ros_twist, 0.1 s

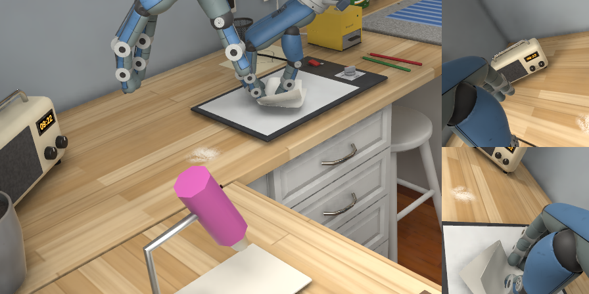R 670 -284 798, 6 1 -100, 100 8 6, 20, tips 27 55 196, 37 99 198, 7 102 199, -22 100 194. L 792 79 1011, 0 0 -100, -100 0 0, 154, tips 27 17 196, 37 -167 198, 7 -168 200, -22 -169 194. Camera 618 1021 1368, 13 -87 -47, -99 -8 -11

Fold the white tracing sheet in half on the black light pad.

right_twist: {linear: {x: 0.005, y: 0.004, z: -0.003}, angular: {x: 0.00, y: 0.00, z: 0.00}}
right_gripper: {position: 0.014}
right_thumb: {thumb_x: 0.000, thumb_y: 0.000, thumb_z: 0.000}
right_index: {index_x: 0.000, index_y: 0.000, index_z: 0.000}
right_middle: {middle_x: 0.000, middle_y: 0.000, middle_z: 0.000}
right_ring: {ring_x: 0.000, ring_y: 0.000, ring_z: 0.000}
left_twist: {linear: {x: 0.000, y: 0.000, z: 0.000}, angular: {x: 0.00, y: 0.00, z: 0.00}}
left_gripper: {position: 0.154}
left_thumb: {thumb_x: 0.000, thumb_y: 0.000, thumb_z: 0.000}
left_index: {index_x: 0.000, index_y: 0.000, index_z: 0.000}
left_middle: {middle_x: 0.000, middle_y: 0.000, middle_z: 0.000}
left_ring: {ring_x: 0.000, ring_y: 0.000, ring_z: 0.000}
